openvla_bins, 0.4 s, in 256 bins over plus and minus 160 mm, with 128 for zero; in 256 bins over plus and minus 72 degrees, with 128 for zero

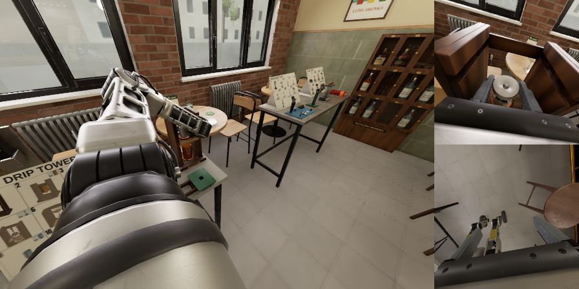R 397 334 -17, 0 81 58, 50 50 -71, 110. L -177 -91 754, -57 -14 81, 79 -37 50, 52. Base. Head 60 35. Camera 588, 0 -81 -58

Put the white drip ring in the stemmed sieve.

128 128 128 128 128 128 255 128 134 133 128 128 128 98 128 128 128 128 128
